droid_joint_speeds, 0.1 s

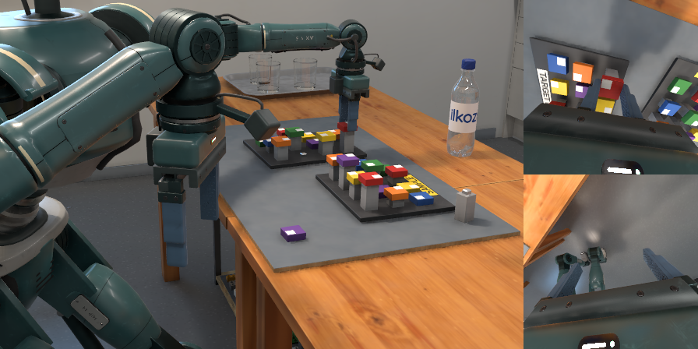R joints 82 71 -55 119 -78 115 -130, 355 -324 974, 0 0 -100, 0 -100 0, 110. L joints 74 74 -70 60 -96 92 17, 437 617 830, 0 0 -100, 52 -85 0, 35. Torso joints 280. Base. Camera 578 -1010 1308, -20 92 -35, 98 21 0

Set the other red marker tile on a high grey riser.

[0.00, 0.00, 0.00, 0.00, 0.00, 0.00, 0.00, 0.00, 0.00, 0.00, 0.00, 0.00, 0.00, 0.00, 0.00, 0.54, 0.000, 0.000, 0.000, 0.00]
